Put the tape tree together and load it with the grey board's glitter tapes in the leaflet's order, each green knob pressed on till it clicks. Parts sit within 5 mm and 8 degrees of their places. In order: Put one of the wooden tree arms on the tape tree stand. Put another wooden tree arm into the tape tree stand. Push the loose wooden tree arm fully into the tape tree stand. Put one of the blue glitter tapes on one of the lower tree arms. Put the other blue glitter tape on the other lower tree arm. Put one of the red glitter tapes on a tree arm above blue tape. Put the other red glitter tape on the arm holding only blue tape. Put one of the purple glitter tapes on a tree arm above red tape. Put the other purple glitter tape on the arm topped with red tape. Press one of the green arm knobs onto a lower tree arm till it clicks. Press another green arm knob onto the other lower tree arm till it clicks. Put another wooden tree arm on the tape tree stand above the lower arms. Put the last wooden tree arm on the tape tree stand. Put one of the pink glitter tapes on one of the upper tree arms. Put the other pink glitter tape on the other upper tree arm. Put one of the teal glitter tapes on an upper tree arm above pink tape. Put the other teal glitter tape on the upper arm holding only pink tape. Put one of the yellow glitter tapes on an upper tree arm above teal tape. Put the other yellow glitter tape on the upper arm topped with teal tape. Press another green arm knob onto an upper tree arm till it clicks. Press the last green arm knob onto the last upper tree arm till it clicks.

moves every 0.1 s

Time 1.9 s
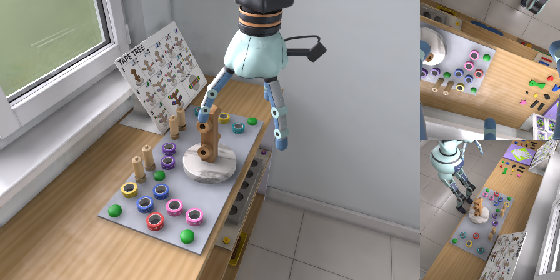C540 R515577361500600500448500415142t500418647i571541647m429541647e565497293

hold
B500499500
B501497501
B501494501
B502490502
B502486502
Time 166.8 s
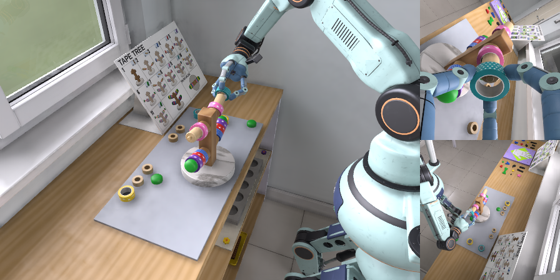C540 R508623458464529412411460523038t500473645i523513645m476514645e560546457

R494504486
R493505484
R492505482
R493505482
R494505487
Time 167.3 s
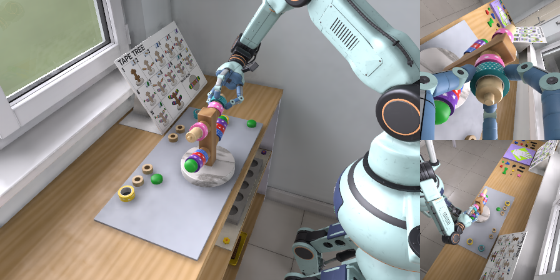C540 R504626449464529411411460522038t500473645i523513645m476514645e557545454

R496503492
R498501496
hold
hold
Rt500516493i480488490m520488490
Rt500500501i499500500m501500500
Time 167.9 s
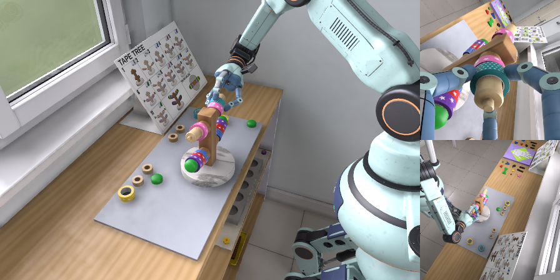C540 R504626448464530411411460522038t500473645i523514646m476514645e556544453

Rt500498500i502501500m498501500
Rt500496500i503502500m497502500
Rt500491500i508505500m492504500
Rt500489500i510506500m491505500
Rt500492501i507504501m493504501
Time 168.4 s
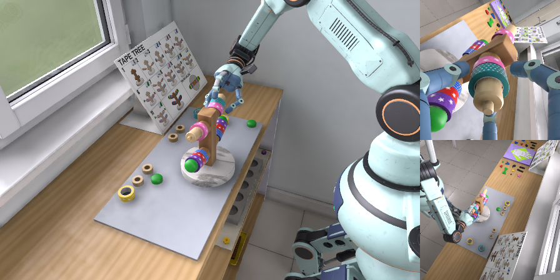C540 R503626447464529411411460522059t500462646i532519646m468518646e556544453

Rt500497501m497502501
R502499504
R505497511
R508494519
R511491525
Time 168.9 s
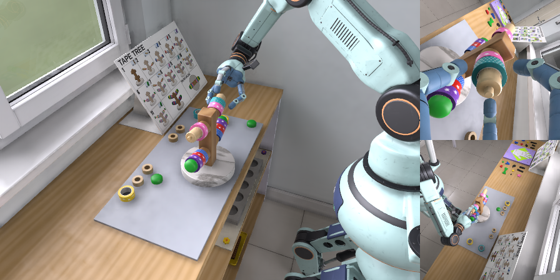C540 R506624453464529411411460522062t500461647i534520647m466520647e558545455

R511491525503499499500
R510492522509496499500
R507494519514494499500
R506497518516493499500
R505501518517493499500
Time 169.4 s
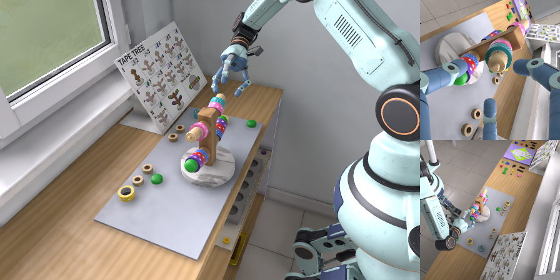C540 R511622465473548417409458506062t500461647i534520647m466520647e561543455

R503504518517493499500
R500507518517493498500
R498510519517493498500
R496513519517493499500
R493515519518493499500
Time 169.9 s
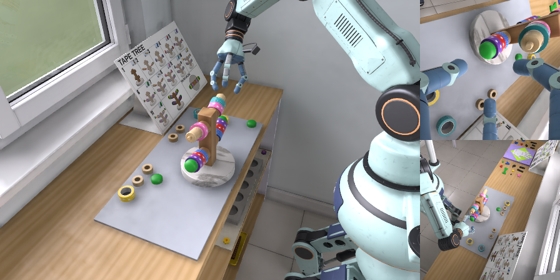C540 R510628476484572433409462481062t500461647i534520647m466520647e560541453

R490517519518493499500
R488519519517493498500
R486521519517493498500
R484522519517493499500
R482524519518493499500
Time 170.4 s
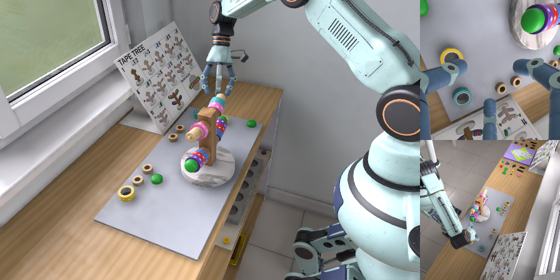C540 R503639487493590457413474459062t500461647i534520647m466520647e554545452

R480526519518493499500
R479526518517493499500
R477527519518493499500
R477527517518493499500
R478525515516494499500
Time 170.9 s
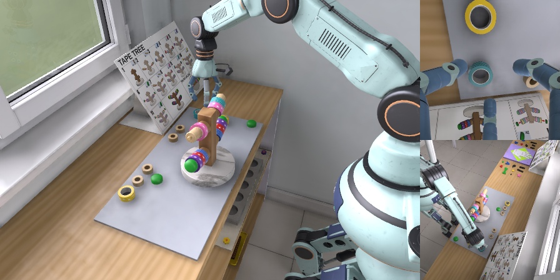C540 R492653498499599487419491441062t500461647i534520647m466520647e546553450

R482519512514495499500
R489513507511496499500
R494507503507498500500
hold
R500501500501500500500
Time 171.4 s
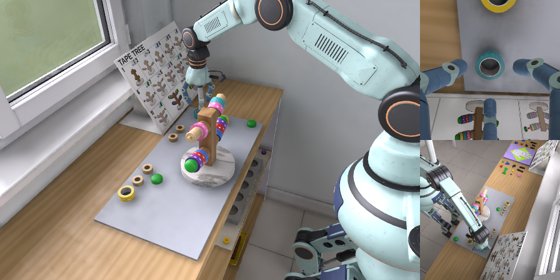C540 R487658501500600500422500437062t500461647i534520647m466520647e542556448

hold
hold
R499507500
R499514501
R499520501
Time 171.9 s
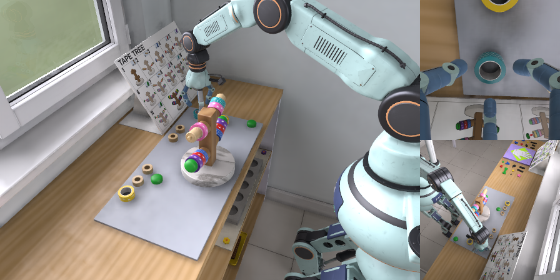C540 R487662501500600500422501437062t500461647i534520647m466520647e541558448

R499522500
R499521500
R499516500
R500509500
R500503500
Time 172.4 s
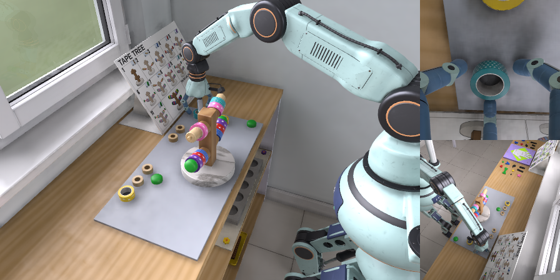C540 R486670501500600500422500437062t500461647i534520647m466520647e540564449

hold
hold
Rt500507500i495497500m505497500
Rt500513500i490494500m511494500
Rt500513500i490494500m511494500
Rt500505499i495497499m505497499
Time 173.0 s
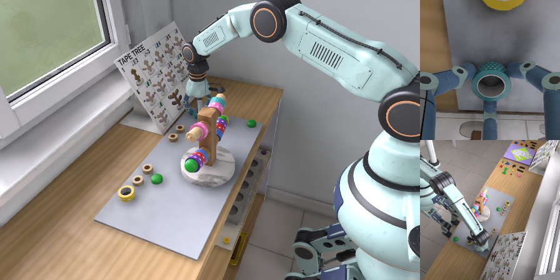C540 R486671501500600500422500437043t500472647i526515647m474515647e540564449

Rt500515494i481489492m519489492
Rt500525487i468481481m531482481
R500499500t500528485i466480478m534480478
R500493500t500527486i467481479m532481479
R500486499501499500500t500526487m531481480
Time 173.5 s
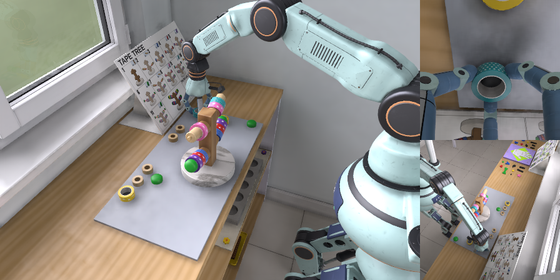C540 R486668501500600501422501437038t500475645i525514646m476514646e540563449

R498479495504498497500
R494475489507496493500m532480479
R489469480510495491500
R486467472512494490500
R484466465513494489500
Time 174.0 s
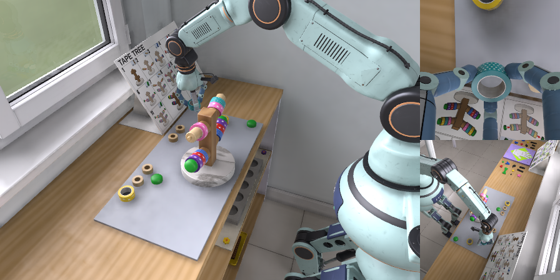C540 R482653492513598518430521432038t500475645i525514646m477514646e537552439

R482466461513494489500
R482468459512494490500
R483469457511495490500
R484471456511495490500
R484472455511495490500
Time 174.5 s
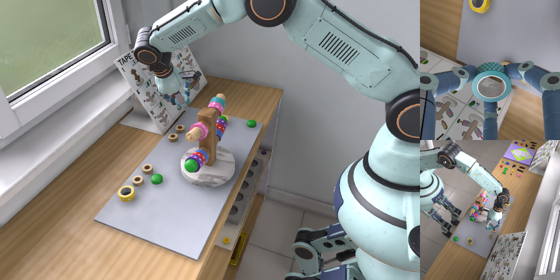C540 R473636470526588540443548433038t500475645i525514646m477514646e531544420

R485473453511495490500i466482479m531480480
R486475453510495491500
R487476452510495491500
R489478451510495491500
R491480451510496491500
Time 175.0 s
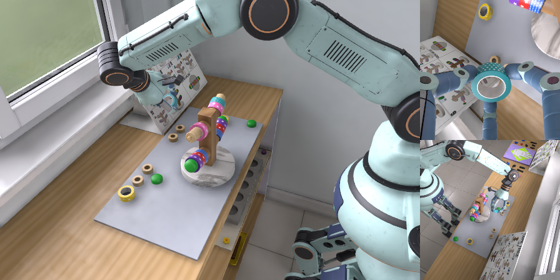C540 R467622444535573559458568440038t500475645i524514646m476514646e526544402

R493481449510496491500
R496484447510495491500
R499487447510495491500
R504491447510495491500
R509495447511495491500
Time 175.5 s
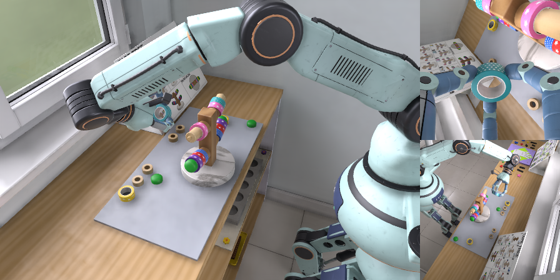C540 R467614416538554575475584451038t500475645i524514646m476514646e522548384

R517502449511495490500t500525488i467482479
R523509454511495490500
R527514466511495491500
R527517477509496492500
R520514488507497494500
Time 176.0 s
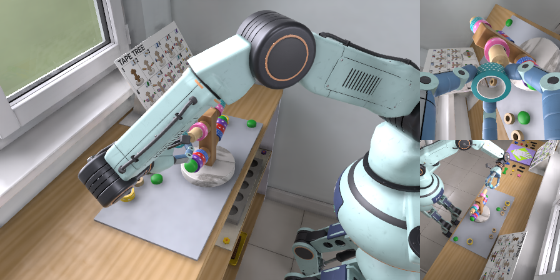C540 R480619397537532587494594467038t500475645i524514646m476514646e523551369

R513510495505498495500
R506505498503499497500
R502502500
R500500500500501500500
hold
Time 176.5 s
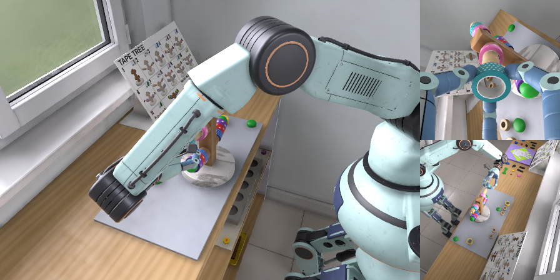C540 R482621397538528588497596471038t500475645i524514646m476514646e523552367

hold
R503502507499500500500
R505504514498500501500
R506504515
R505504513
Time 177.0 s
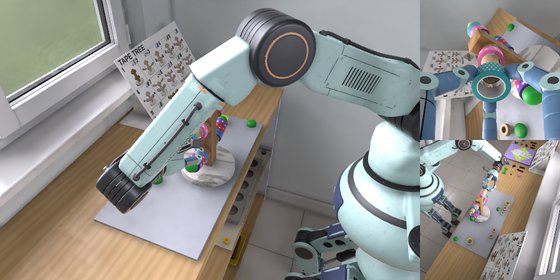C540 R484623402537529588496595470038t500475645i524514646m476514646e523550370

R506504513
R507505516
R508505518
R507506517
R506504514
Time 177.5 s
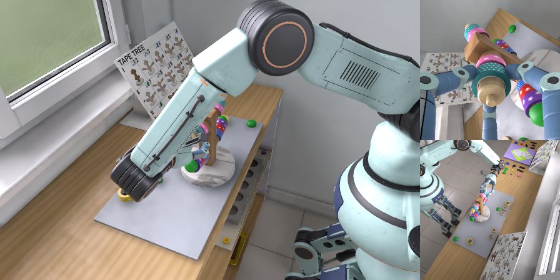C540 R488625410537529588496595470038t500475645i524514646m476514646e523548374

R504503509
R502501504
Rm533482479
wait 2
Rt500513495i481490492m518490492
Rt500499500i499500500m500499500
Rt500498500i502501500m498501500
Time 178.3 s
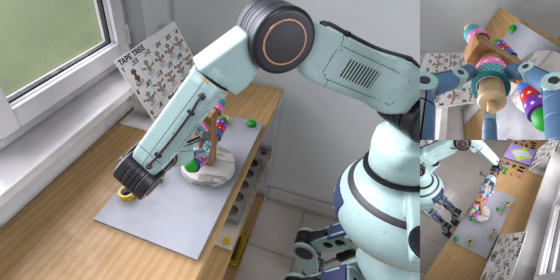C540 R488626411537530588496595469041t500473646i525514646m474514646e524547375

Rt500496500i503502500m497502500
Rt500490500i508505500m492505500
Rt500488500i510505500m491506500
Rt500492501i507504501m494504501
Ri503501500
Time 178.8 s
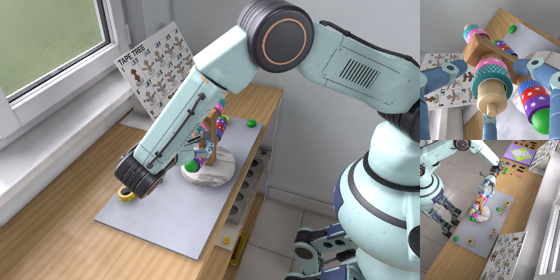C540 R488626412537530588496595470063t500461646i534520646m466519646e524547376

R498499496
R495497489m501500500
R492494481
R490491475
R488491475497499500500
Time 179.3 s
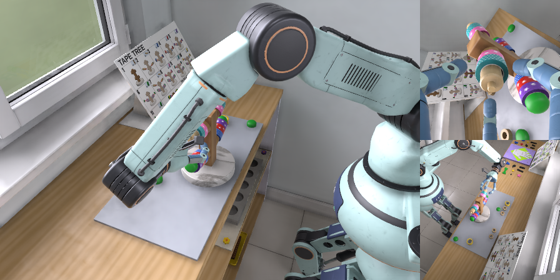C540 R485623403537530588496595469062t500461647i534519646m466520647e523549372

R488494478491496501500
R486498483486494501500
R481502484483493501500
R476507486483493502500
R473512489483493502500
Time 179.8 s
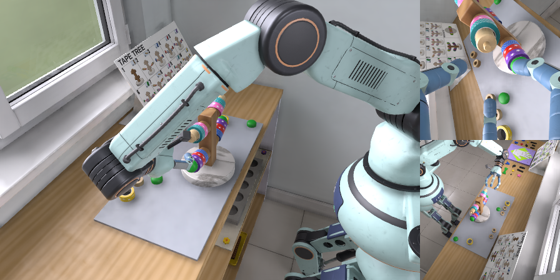C540 R474624394527553580499583445062t500461647i534519646m466520647e526545370

R472515493483493502500
R472518497483493502500
R473520500483493502500
R473521503483493502500
R474522505483493502500
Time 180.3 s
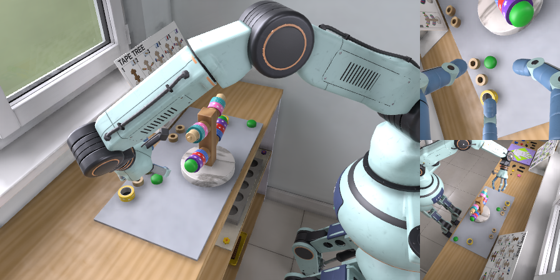C540 R459635393516576563506563422062t500461647i534519646m466520647e523548374

R475522507483493502500
R476522508482493503500
R477522508482493503500
R479522509483493502500
R479522510483493502500
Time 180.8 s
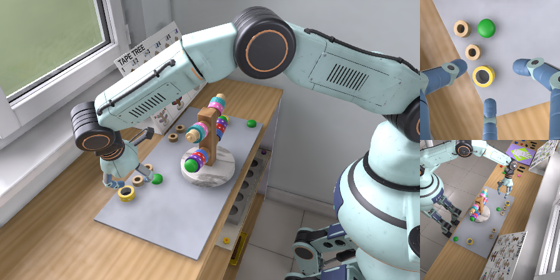C540 R446648396507593537516536408062t500461647i534519646m466520647e520553383

R481521511483493502500
R483520511483493502500
R485519510483494502500
R487516509484494502500
R491512507486495502500
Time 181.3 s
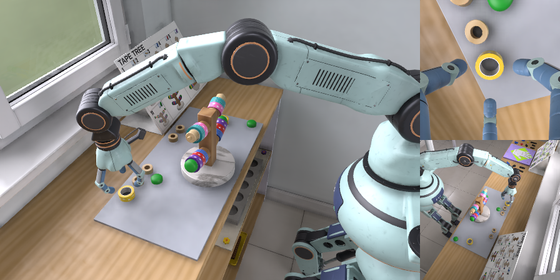C540 R437657400502600509526508404062t500461647i534519646m466520647e517562393

R495507505489496502500
R497503503493497501500
hold
hold
hold
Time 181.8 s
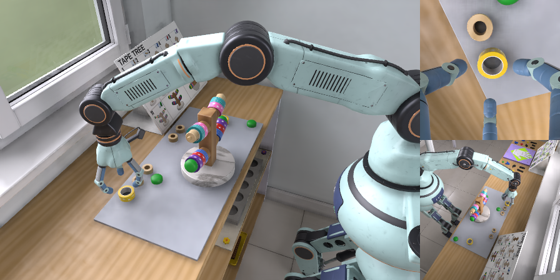C540 R436659401500600500530500404062t500461647i534519646m466520647e516565397

R501506500
R502513499
R502519499
R502521499
R501520499
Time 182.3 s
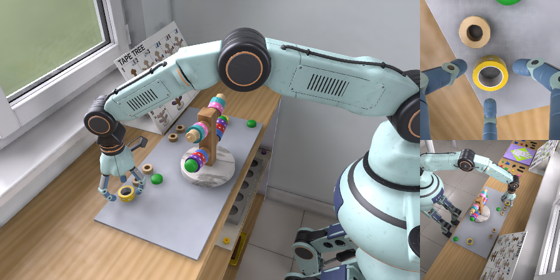C540 R437667400500600500530500404062t500461647i534519646m466520647e515568397

R501516500
R501510500
hold
hold
Rt500506500i495498501m505497500
Rt500512500i490495501m510494500
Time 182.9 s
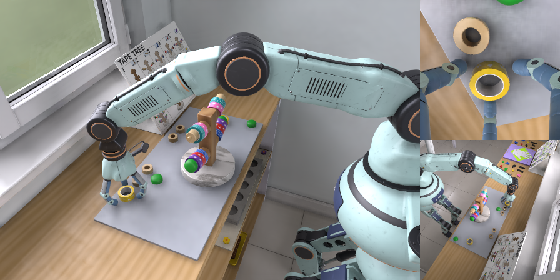C540 R437670400500600500530500404061t500462647i533519646m467519647e515570397

Rt500513500i490495500m510494500
Rt500502499i498499499m502499499
Rt500510496i488493495m513493495
Rt500519492i476486488m524486488
Rt500530486i465479478m535480478
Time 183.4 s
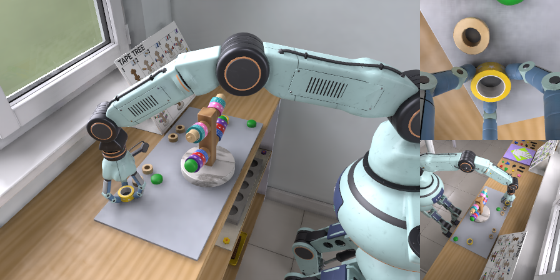C540 R437670400500600500530500404039t500473646i524514645m476514645e515570397

Rt500532483i462478474m537478474
R500499500i462478473m537478473
R499494500t500530483i463478474m537479474
R500487500501501500500t500530484i464478475m537479475
R501480499506503500500t500529484m536479475
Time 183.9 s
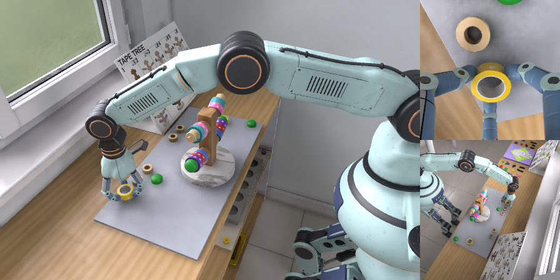C540 R437668400500600501529501404038t500475645i524514645m477514645e515569397

R503477498511504499500
R506475496515505498500
R509475496517507498500
R512473495518507498500
R516474495518507498500
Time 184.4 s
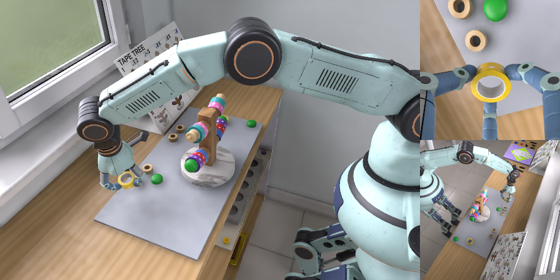C540 R441654399504596527519525405038t500474645i524514645m476513645e517559388

R518475495518507498500
R519476495517507498500
R522476495517507498500
R524476495518507497500
R525478495518507497500
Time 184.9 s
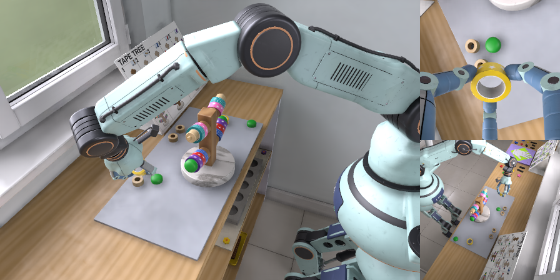C540 R452641398512583554508554416038t500474645i524514645m476513645e521551379

R525479496518507497500
R527480496518507498500
R528481496518507498500
R527482497518507497500
R527483498518508497500
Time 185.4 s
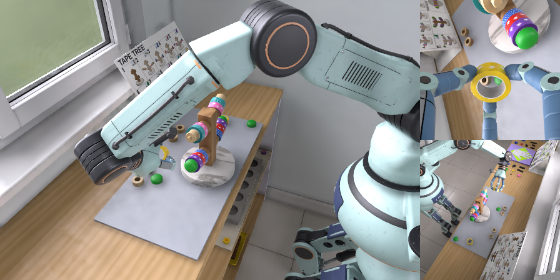C540 R467629397522561576501578437038t500474645i524514645m476513645e524548372

R527485498517507498500
R527486499517507498500
R523489500516507497500
R518492500515507497500m537480475
R511495500513505498500
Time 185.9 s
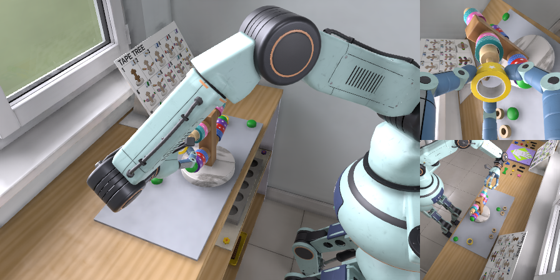C540 R480622397534535587497593463038t500474645i524514645m476513645e524549368

R506498500509503499500
R503500500505502499500
R501500500
hold
hold
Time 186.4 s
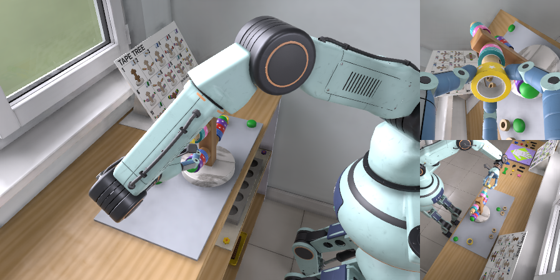C540 R482621397537527589498596471038t500475645i524514645m477514645e523552367

R502502507
R505504514499500501500
R506505515
R505504512
R505504512
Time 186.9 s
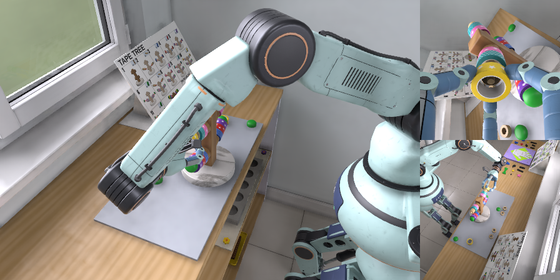C540 R484623402537528588497596471038t500475645i524514645m477514645e523550370

R505504513
R505503512
R504503509
R502502505
hold
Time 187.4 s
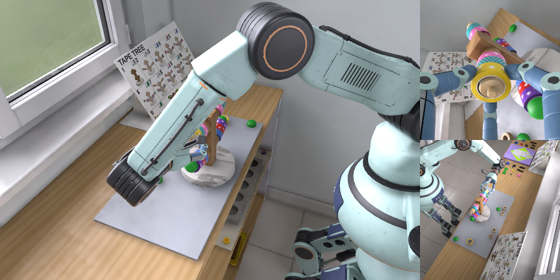C540 R486624407537529588497595470038t500474645i524514645m477514645e523549373

hold
Rt500523489i471484484m529484484
Rt500508497i489494496m511494496
Rt500499500i501500500m499500500
Rt500497500i502501500m498501500
Rt500496500i504502500m496502500
Rt500489500i509505500m491505500
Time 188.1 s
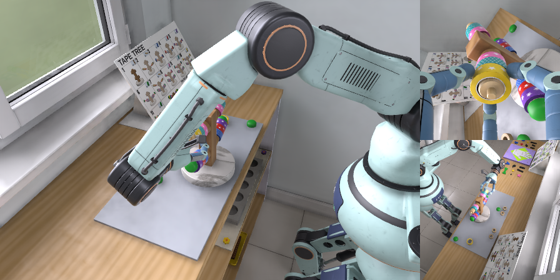C540 R486625408537529588497595470046t500470646i527516646m473515646e523549373

Rt500489501i509505501m491506501
Rt500493501i505503501m494504501
hold
hold
R499499498
R497497492
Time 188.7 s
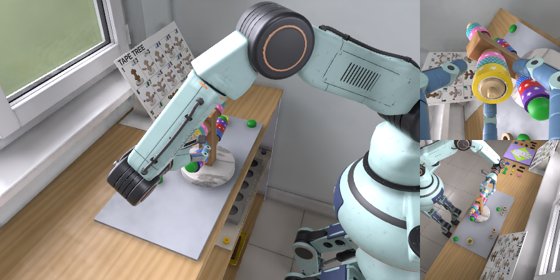C540 R486624407537529588497595470062t500461647i534519647m466520647e523549373

R493494485
R489489478497502502500
R485483477494504505500
R484473495491505508500
R484465516489506511500
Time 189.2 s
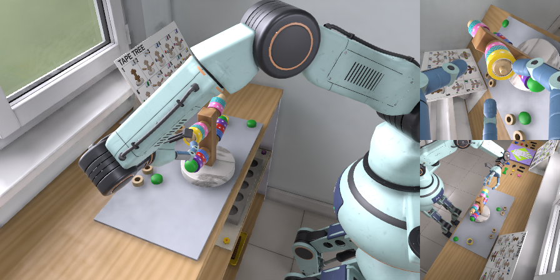C540 R479615400539541583487591461062t500461647i534519647m466520647e524547371

R489466536488507511500
R494473548488507511500
R500482553488506510500
R504488555488506510500
R507495556489506510500
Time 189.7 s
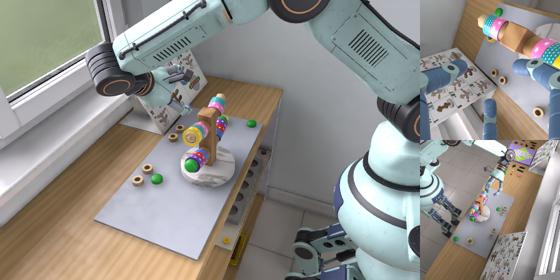C540 R478604426538565565464576445062t500461647i534519647m466520647e533532389

R509501556490506510500
R512507554490506510500
R514512553489506510500
R516517551489506510500
R517522549489506510500
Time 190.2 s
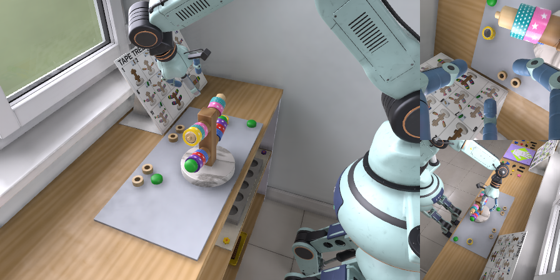C540 R485611454532583546445556438062t500461647i534519647m466520647e541525405

R519527546489506510500
R520529543490506510500
R521533541490506510500
R522536537489506510500
R522539534489506511500
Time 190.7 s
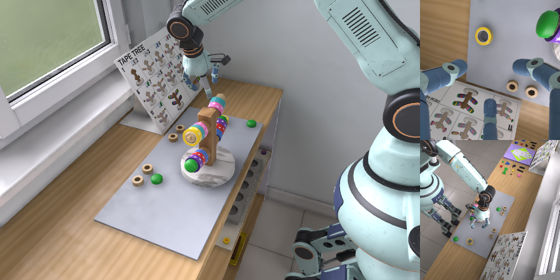C540 R496629476520595525430532436062t500461647i534519647m466520647e546526421

R522540531489506511500
R523543528488507511500
R523543525488507511500
R521540520489506510500
R518534515492505508500
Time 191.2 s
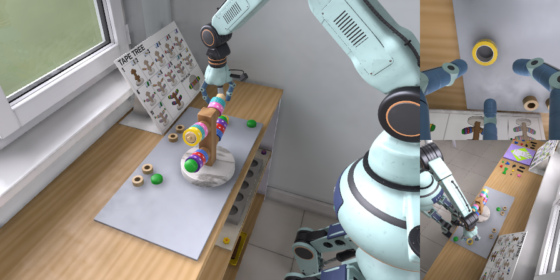C540 R507652489503600503419504441062t500461647i534519647m466520647e550533437

R513526510495503505500
R508518505
R504509502
hold
hold
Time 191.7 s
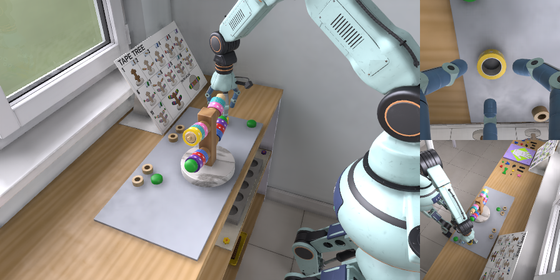C540 R510658491500600500418500443062t500461647i534519647m466520647e551537443

R499507499
R498515499
R498520500
R498522500
R499521499
